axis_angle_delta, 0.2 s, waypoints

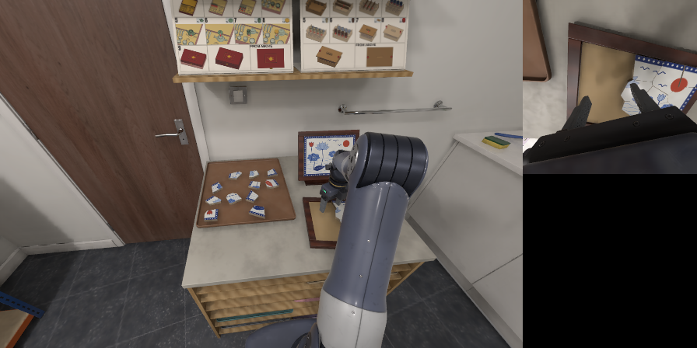R 524 -187 894, -1 -1 -100, 36 -93 0, 74. Base. Camera 26 145 1492, 77 -7 -63, -10 -100 0

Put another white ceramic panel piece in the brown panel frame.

position: 2.3 2.3 0.0; rotation: 0.05 0.00 1.00 9.3
base: 0.0 0.0 0.0
